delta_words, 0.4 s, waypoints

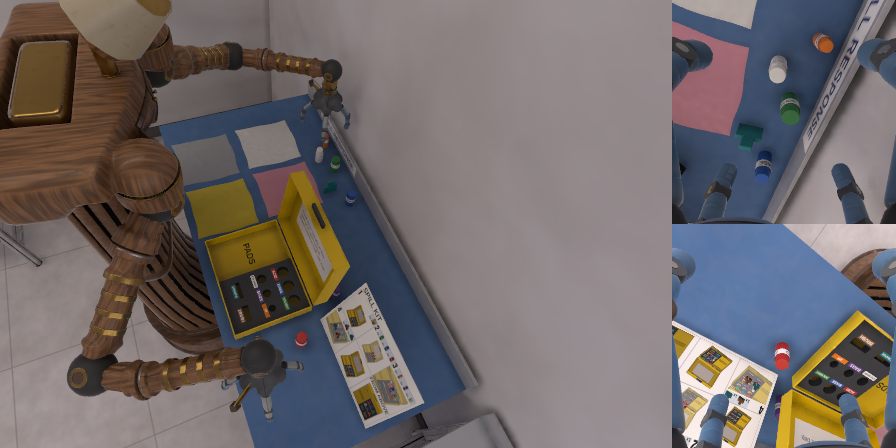R -68 1252 190, 0 100 0, -24 0 97, 195, tips 0 -110 179, 109 0 179, 0 109 179, -109 0 179. L 102 1320 1264, 0 100 0, 7 0 100, 169, tips 0 96 179, 94 0 180, 0 -92 179, -94 0 180. Base. Camera 2392, 10 86 49, 99 -11 0

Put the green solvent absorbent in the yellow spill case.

R right 0i500500500 L right 15 down 15 near 15 ccw 16 close 29t500487499i483500499m500518499r517500499
